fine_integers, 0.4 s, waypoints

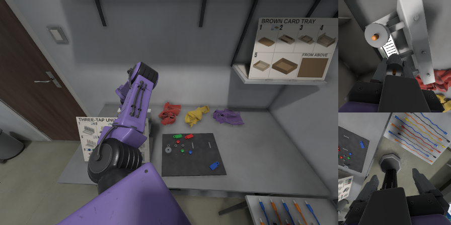R 392 -161 493, 0 0 -100, 0 -100 0, 94. L 239 713 139, 0 0 -100, 95 30 0, 40. Base. Head 53 45. Camera 99 65 783, 42 56 -71, 80 -60 0
39198,-16119,49255,-31405,-25,-13,9400,23871,71259,13876,-18511,-25352,-2,4027,0,0,0,9278,7907

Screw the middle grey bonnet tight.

39206,-16133,49244,-31403,-19,-21,9400,23957,71217,13836,-28300,-13587,-19,3416,5,-11,1,9274,7908
